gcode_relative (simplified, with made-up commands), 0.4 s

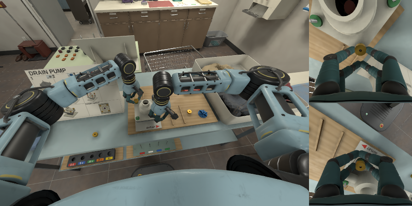R 366 -75 118, 0 0 -100, -52 85 0, 0, tips 19 -8 126, 19 2 124, -19 18 131, -19 -18 131. L 502 49 118, 1 0 -100, -53 85 0, 19, tips 19 18 130, 19 -18 131, -19 -5 126, -19 5 126. Base. Head -9 54. Camera 126 -12 583, 57 -9 -82, -15 -99 0

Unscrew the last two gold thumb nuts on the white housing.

T1 G91 G1 X14.5 Y-5.3 Z-0.2 A0.2 B-0.1 C49.5 S0.0
T2 G91 G1 X-13.6 Y5.0 Z1.3 A-0.3 B0.1 C49.2 S4.6
